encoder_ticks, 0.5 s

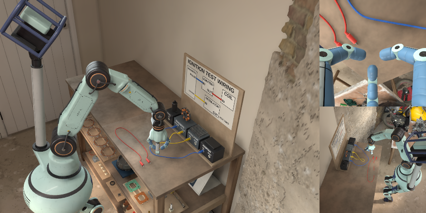R joints 22 16 111 3 44 44, 393 -170 87, -1 -3 -100, 38 -93 2, 26, tips 0 -21 133, 18 10 133, -18 10 132. Torso joints 244. Base. Camera -294 -1181 1258, 46 67 -59, 83 -56 1
2297,2234,3314,2077,2549,2551,26,0,-21,133,18,10,133,-18,10,132,244,0,0,2048

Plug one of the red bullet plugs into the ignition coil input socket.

2266,2201,3449,2082,2470,2775,25,0,-21,133,18,10,132,-18,10,132,244,0,0,2048
